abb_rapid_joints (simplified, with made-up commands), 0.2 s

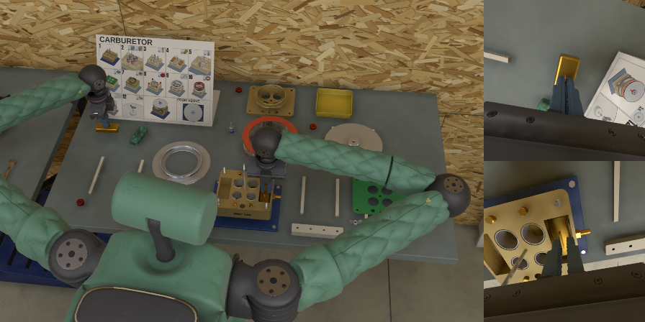R joints 92 52 -84 138 96 -94 -99, 508 -146 101, -1 0 -100, 9 -100 0, 9. L joints 110 69 -112 109 -85 84 -44, 709 458 68, 0 0 -100, 99 14 0, 2. Torso joints 530. Base. Camera -575 -334 1512, 63 15 -76, 21 -98 -2
T_ROB_R: MoveAbsJ [91.6,51.6,-83.9,138.0,96.0,-93.9,-98.6], v10, fine, tool0;
T_ROB_R: g_MoveTo 9.4;
T_ROB_L: MoveAbsJ [110.3,69.0,-112.2,109.0,-84.7,84.3,-43.9], v10, fine, tool0;
T_ROB_L: g_MoveTo 1.7;
Set_torso [529.6];
Set_base [0.0,0.0,0.0];

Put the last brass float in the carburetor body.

T_ROB_R: MoveAbsJ [91.0,55.4,-83.4,137.9,95.9,-94.2,-102.5], v150, fine, tool0;
T_ROB_R: g_MoveTo 9.7;
T_ROB_L: MoveAbsJ [111.5,67.9,-110.4,113.3,-83.2,86.3,-38.5], v300, fine, tool0;
T_ROB_L: g_MoveTo 0.0;
Set_torso [535.8];
